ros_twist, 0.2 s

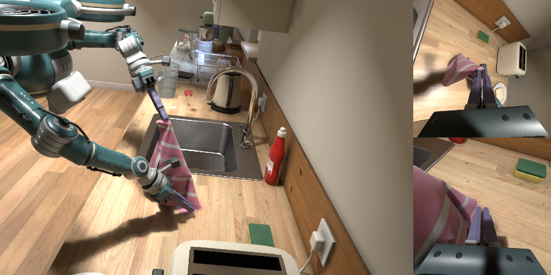R 543 -139 937, 70 22 -68, 29 -96 -1, 5. L 441 -71 1205, 53 -45 -71, 21 -75 63, 2. Camera 535 -920 1576, 4 89 -45, 99 1 11

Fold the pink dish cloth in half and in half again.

right_twist: {linear: {x: -0.015, y: 0.012, z: -0.011}, angular: {x: -0.02, y: -0.01, z: 0.00}}
right_gripper: {position: 0.008}
left_twist: {linear: {x: 0.000, y: 0.000, z: 0.000}, angular: {x: 0.00, y: 0.00, z: 0.00}}
left_gripper: {position: 0.004}
